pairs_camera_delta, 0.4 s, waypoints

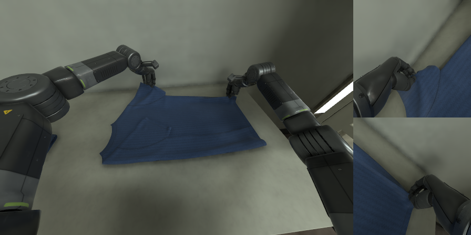R 307 -121 677, 2 68 73, -11 -73 68, 0, tips 16 47 120, 20 61 125, 4 56 124, -12 53 122, -27 54 109. L -144 -179 671, 1 67 74, -27 72 -64, 0, tips 18 -49 120, 21 -61 126, 5 -54 124, -12 -51 121, -28 -53 109. Base. Head 5 38. Camera 462, -1 -67 -74

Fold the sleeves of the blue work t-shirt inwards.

R: position x=+2 y=+1 z=-19 rotation rx=-0.2 ry=+0.0 rz=+0.0 thumb thumb_x=+5 thumb_y=+32 thumb_z=-21 index index_x=+0 index_y=-28 index_z=-12 middle middle_x=+1 middle_y=-11 middle_z=-5 ring ring_x=+0 ring_y=-1 ring_z=+0 little little_x=+0 little_y=+0 little_z=+0 | L: position x=+4 y=+0 z=-55 rotation rx=-0.4 ry=-3.9 rz=-4.2 thumb thumb_x=+3 thumb_y=-30 thumb_z=-20 index index_x=-1 index_y=+29 index_z=-14 middle middle_x=+0 middle_y=+10 middle_z=-5 ring ring_x=+0 ring_y=-1 ring_z=+0 little little_x=+0 little_y=+0 little_z=+0 | base forward=+0 left=+0 turn_left=+0.0
